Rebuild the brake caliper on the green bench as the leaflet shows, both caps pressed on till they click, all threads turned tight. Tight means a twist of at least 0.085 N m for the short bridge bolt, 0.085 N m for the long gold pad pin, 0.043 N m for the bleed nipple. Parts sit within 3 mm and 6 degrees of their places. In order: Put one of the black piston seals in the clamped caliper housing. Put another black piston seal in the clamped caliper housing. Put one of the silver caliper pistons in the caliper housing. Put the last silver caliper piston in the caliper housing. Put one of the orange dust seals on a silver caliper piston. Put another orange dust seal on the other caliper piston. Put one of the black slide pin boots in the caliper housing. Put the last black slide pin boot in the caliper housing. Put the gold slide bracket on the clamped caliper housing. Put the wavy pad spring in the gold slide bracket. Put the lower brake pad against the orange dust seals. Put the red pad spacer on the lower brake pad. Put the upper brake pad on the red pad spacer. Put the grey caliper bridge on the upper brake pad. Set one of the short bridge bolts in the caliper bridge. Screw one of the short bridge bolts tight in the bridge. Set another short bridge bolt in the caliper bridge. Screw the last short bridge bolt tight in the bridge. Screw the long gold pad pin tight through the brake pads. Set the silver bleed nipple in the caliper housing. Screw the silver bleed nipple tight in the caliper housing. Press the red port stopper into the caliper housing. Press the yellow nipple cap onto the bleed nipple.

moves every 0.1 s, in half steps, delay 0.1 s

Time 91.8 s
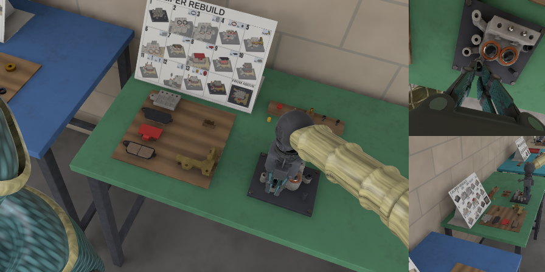C552 R562727389500600500594500467012e593619285

R500510500
R500510500
R500510500
R500508500
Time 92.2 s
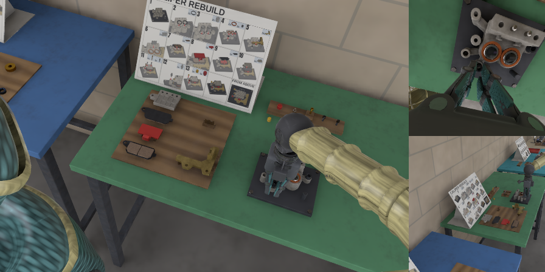C552 R562730390500600500594500467012e593620286

R498506499
R498506499
hold
hold
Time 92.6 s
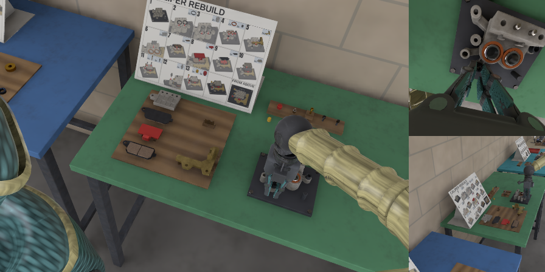C552 R562731390500600500594500467012e593620286

R499502502500500500508
hold
hold
hold
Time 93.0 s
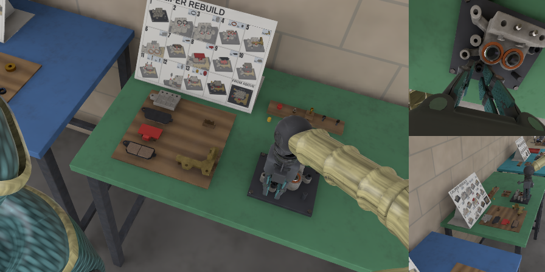C552 R562732390500600500594500467021e593620287

hold
hold
R498484499
R493468502
R468458514
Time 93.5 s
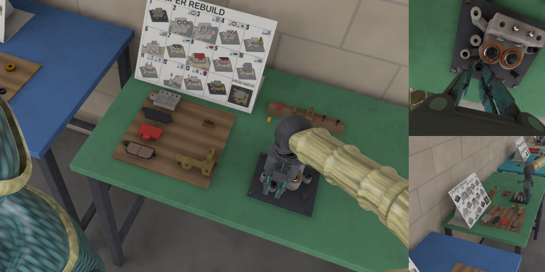C552 R562729390500600501594500467021e593619286

R439460530
R416470543498498499500
R401480549500496500507e470464583
R397486550e466468588
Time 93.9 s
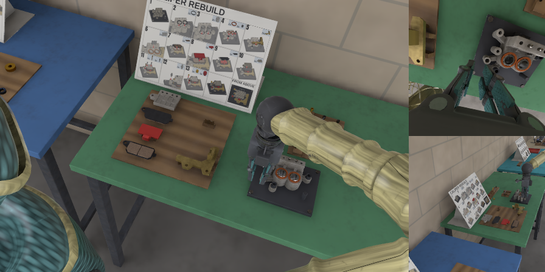C552 R545722398501600500595499468023e587611299

R397486548
R402486547499498502500
R409488543
R434492535
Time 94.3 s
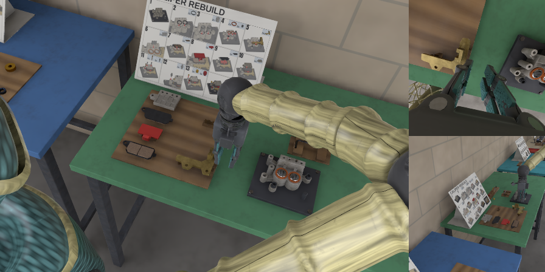C552 R524719408501600499595499469028e578604318

R457494521
R480496510
hold
R500500500
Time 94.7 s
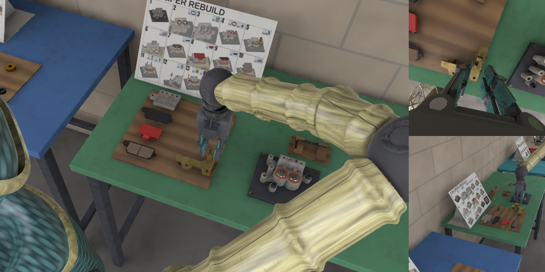C552 R518718411500600500595499469028e574602322

R500500500502498501500
hold
R498500499500500500500
R499502502
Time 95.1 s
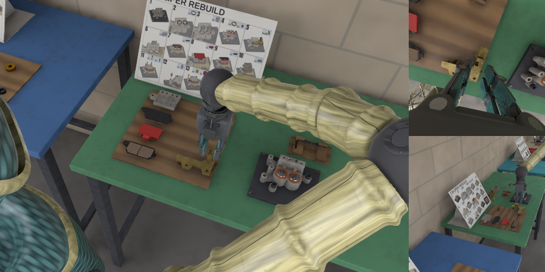C552 R518718411500600500595500470028e575603322

R502510513
R505520523501502498500
R504526518
R500528506
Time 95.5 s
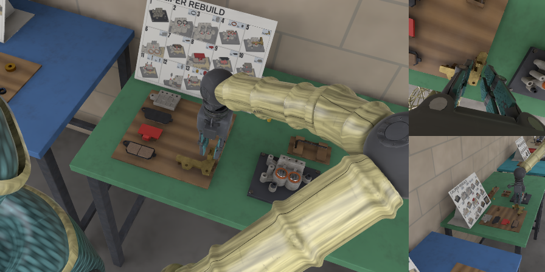C552 R519722414501600500595499469028e574604326

R498528499
R499524497
R500514500
hold
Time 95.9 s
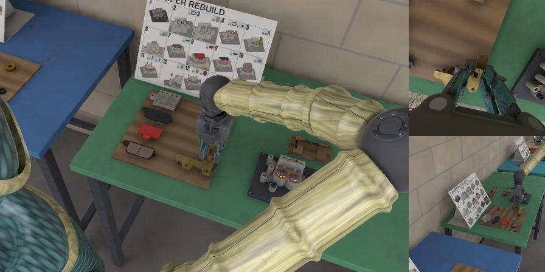C552 R519727414501600500595499469028e574606329

hold
R500500500500500500472
hold
hold
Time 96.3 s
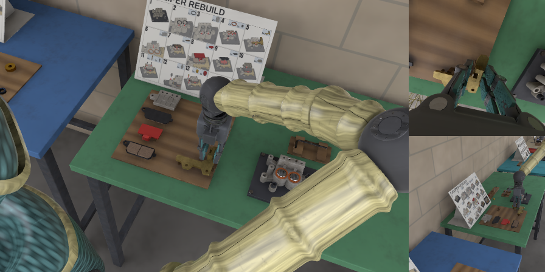C552 R519727414501600500595499469016e574606329

hold
R498498499
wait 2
R500486500
R500474500
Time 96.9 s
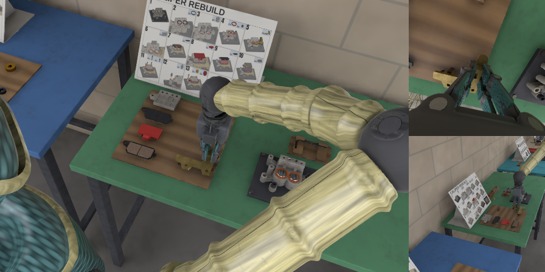C552 R519727414501600500595499469014e574605328

R499458502
R504448499
R533442490
R566442480
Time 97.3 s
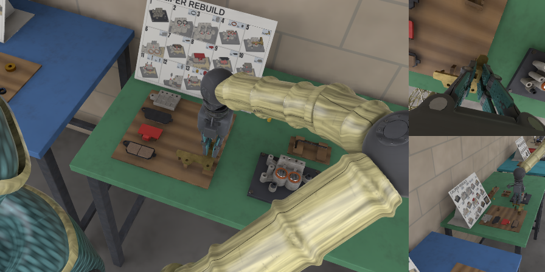C552 R520720414501600501595499469014e574603325

R597456469
R615472467500502500500
R621482465
R621482465498502499500
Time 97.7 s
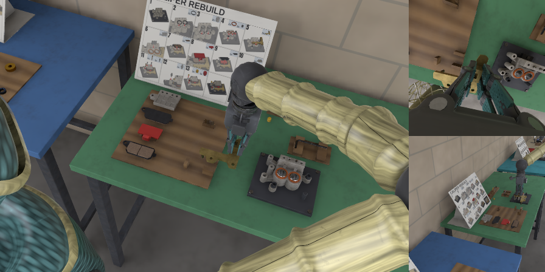C552 R542710408500600501595500468014e584607301

R622482463
R621482465498502499500
R620488464
R615496467498502499500
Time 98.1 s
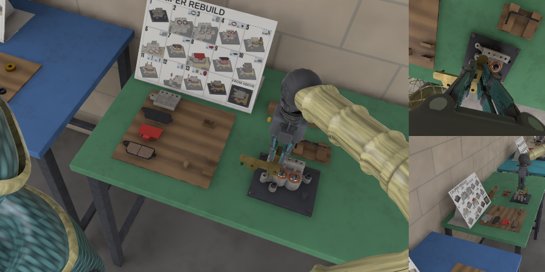C552 R565707401500600501595500468014e590613288

R589520473
R559546482
R528554492
R507546498e511522506
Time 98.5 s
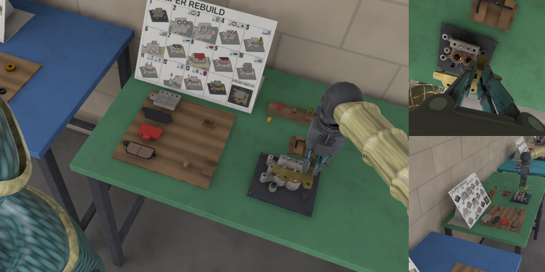C552 R586713395500600500594500467014e594622280

R497524501
R498506499
hold
hold
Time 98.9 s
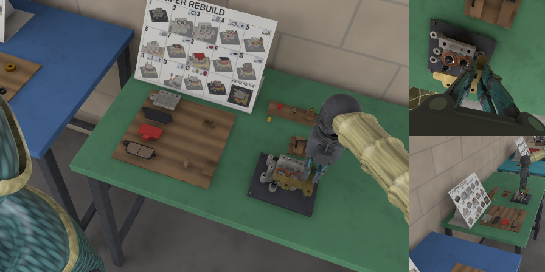C552 R586718394500600500594500467014e595624280

R497498501
R499502502497500501500
R499504502496500501500
R499506502
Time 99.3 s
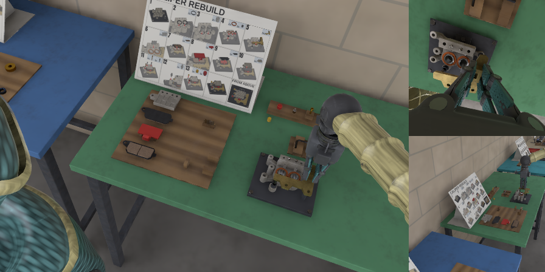C552 R586718395500600499594500467014e595624281

R498508499
R498508499
R498508499
R497508501
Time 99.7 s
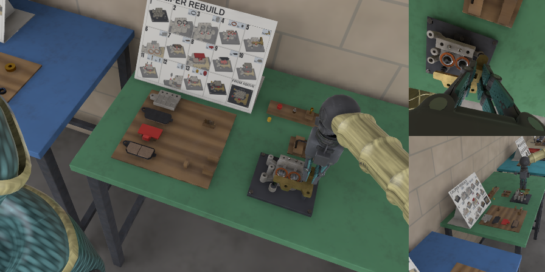C552 R586720395500600498594499467014e595624282

R498508499
R498508499
R498508499
R500508500
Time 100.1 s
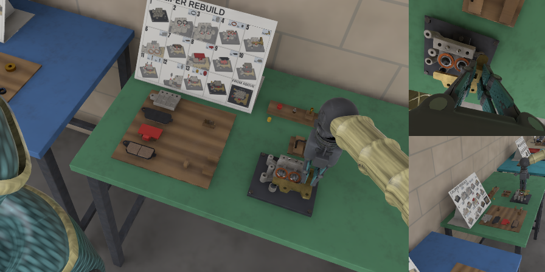C552 R586722395500600498594499467014e596625283

R500508500
R500508500
R498508499501500498510
R498504499
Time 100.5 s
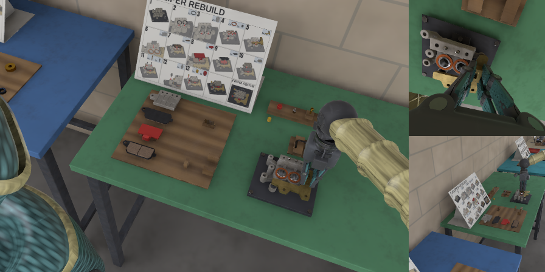C552 R586725395500600498594500467014e596626283

hold
hold
hold
hold
R500478500
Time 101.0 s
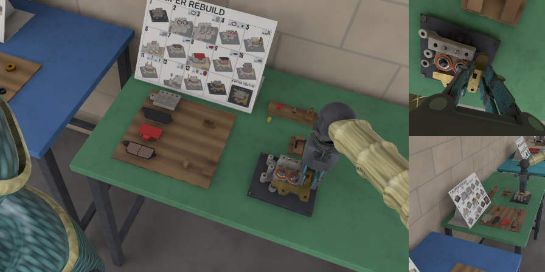C552 R586725395500600499594499467024e596626283

R494456504
R472446520
R445454538
R422478556
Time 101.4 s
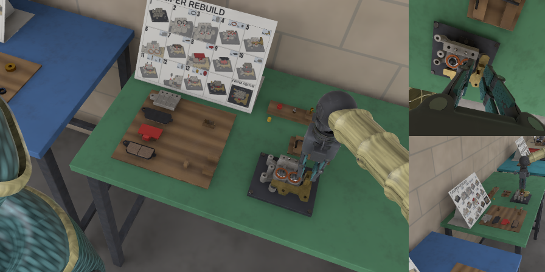C552 R580716399500600499594499467024e594620286

R409500564500500500506
R404510567
R404512567
R404512567502500501500
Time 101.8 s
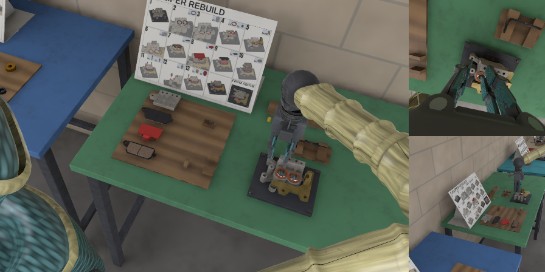C552 R563716411501600498594499467030e589615301

R406512567502500501509
R406512567
R404514567
R403514569504500501500
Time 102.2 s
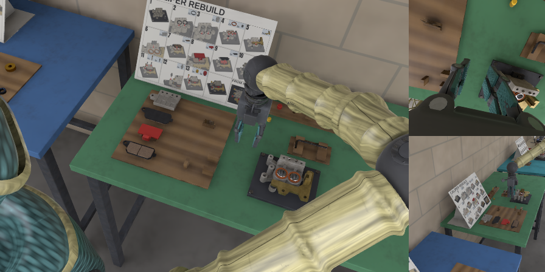C552 R540720427501600498594499467039e578610327

R406512567
R411514563
R420516556
R445524538
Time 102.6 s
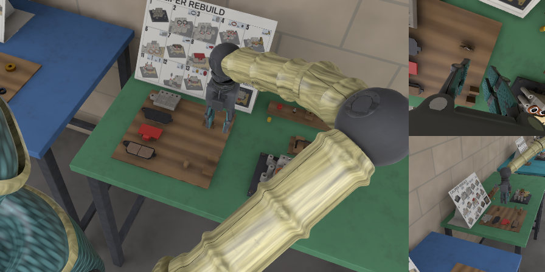C552 R522722440501600499594499467039e570609342

R470524521
R489516509
hold
hold
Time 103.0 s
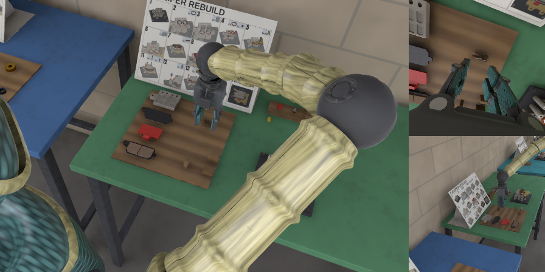C552 R516726444500600500594500467039e565611350

hold
R506510515500498500500
R510522527500496500500
R508526522
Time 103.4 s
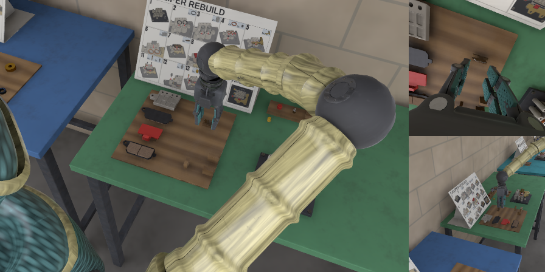C552 R517728446500600500595500468039e565612351

R504520508
R501514498
R499514497
hold
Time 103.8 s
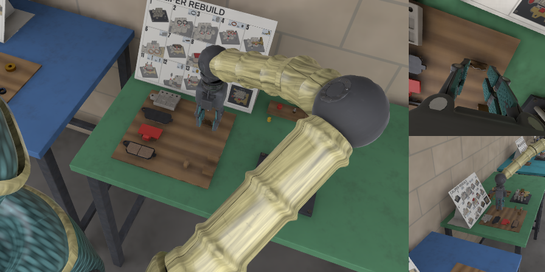C552 R518732447500600500595500468039e565615354

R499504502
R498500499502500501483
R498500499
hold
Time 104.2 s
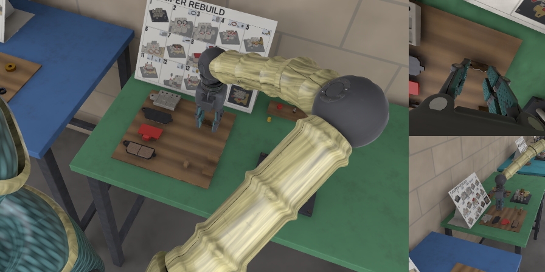C552 R518733448500600500595500468034e565616354

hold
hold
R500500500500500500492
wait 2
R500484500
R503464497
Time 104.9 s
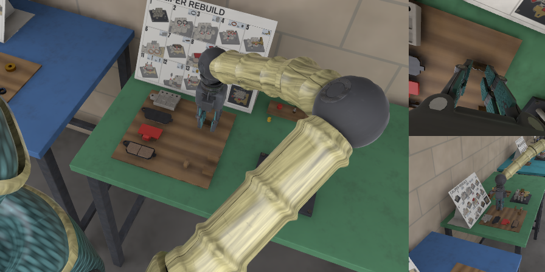C552 R518733448500600500595500468029e565616354

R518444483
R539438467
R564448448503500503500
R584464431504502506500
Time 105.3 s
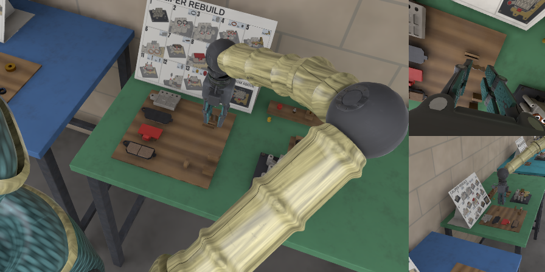C552 R526720441499600502595501468029e571611341

R593476424504502508500
R594480422504500506500
R593480424503500505500
R593480424503502505500
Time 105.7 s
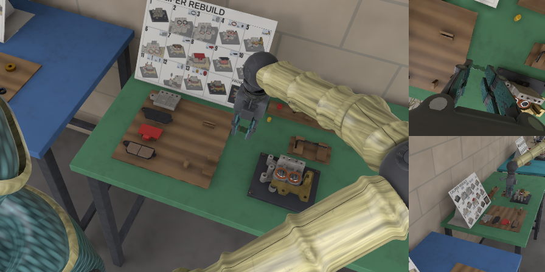C552 R546715424494600506594507468029e585614315

R593480424505502504500
R593480424505500504500
R588486426503500505500
R581494434503500505500
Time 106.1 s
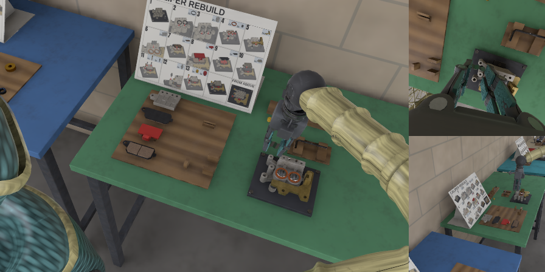C552 R564711410491599510594512468029e592619294

R558508454
R532520473
R511516491
hold
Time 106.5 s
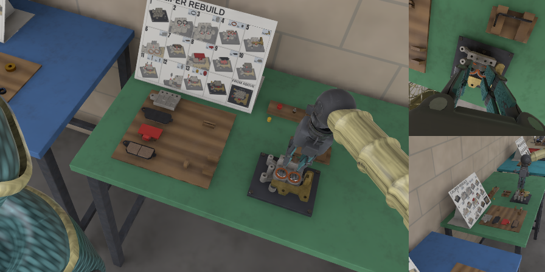C552 R575714401489599511594514468029e597628279

hold
hold
R500500500
R499504502
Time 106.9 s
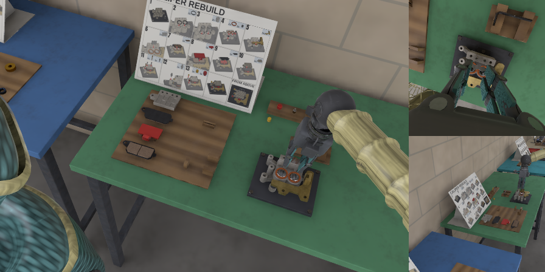C552 R575714401489599511594514468029e597627279

R497506501
R497506501
R500508500
R500508500
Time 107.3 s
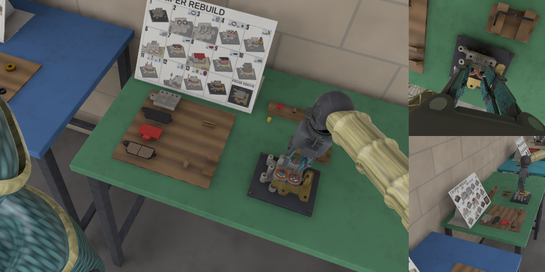C552 R575715401489599511594514468029e597628280

R499508502
R499506502
R499506502
R499506504
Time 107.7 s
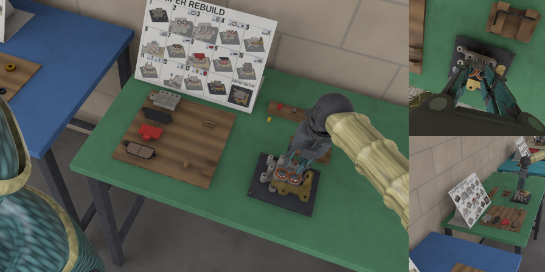C552 R575717401489599511594514468029e597628280

R499506504
R499506502
R500506500
R499508502
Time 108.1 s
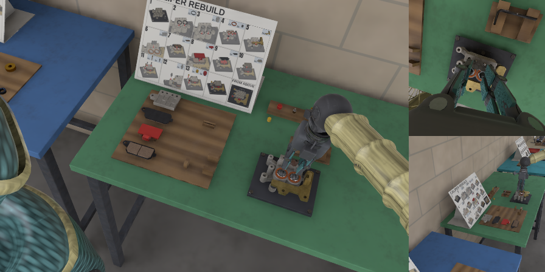C552 R575719402489599511594514468029e597629281

R497506501
R500502500
R503500499501500498500
R502500501496500492500
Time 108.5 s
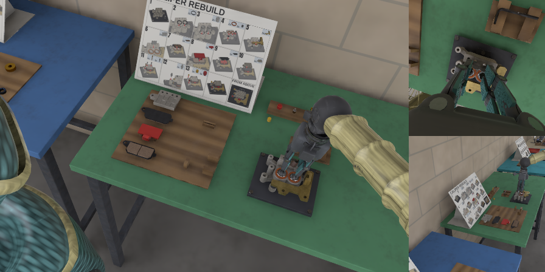C552 R575720402489599511594514468029e598629281

R497502503492500487500
R494502504489502484500
R494502504490500486500
R497500503494500492500
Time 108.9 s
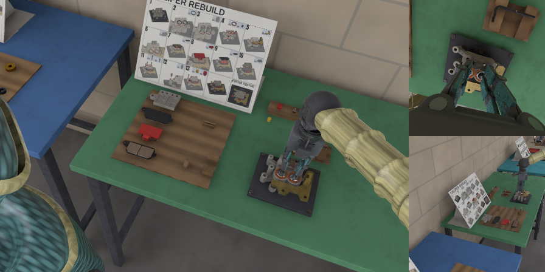C552 R575720402499600504594502467029e595623288

hold
hold
R498498499500500500510
R498498499498500499506
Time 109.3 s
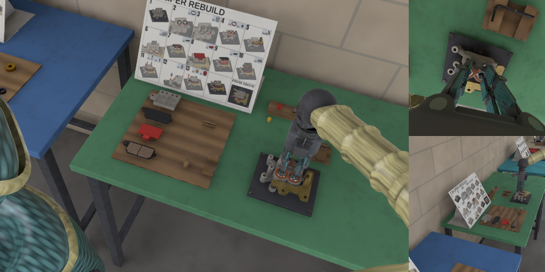C552 R575720402500600503594501467029e594622289

hold
R499500502
hold
hold
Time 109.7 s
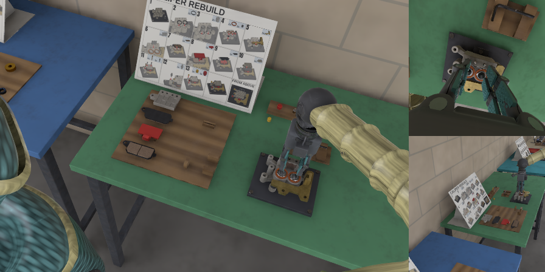C552 R575720402501600502594500467035e594622290

hold
R498486499
R491474501500498500500
R461472508500488500500
R425480515500476500500
